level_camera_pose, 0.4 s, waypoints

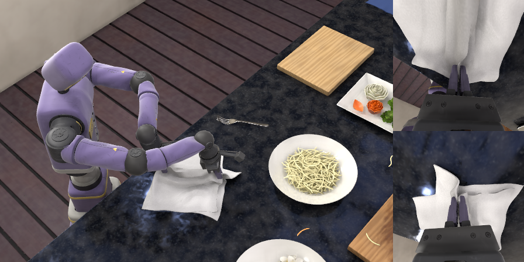R -12 1390 1009, 24 97 -3, -10 -1 -99, 3. L -197 1373 1030, 21 98 -3, -13 0 -99, 3. Camera 1440, -5 75 65, 100 6 0
R497848502524597497490499401003 L451843507521598497487500401003

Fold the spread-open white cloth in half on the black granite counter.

R498837502524597496485500401000 L451837509521598496483500401000
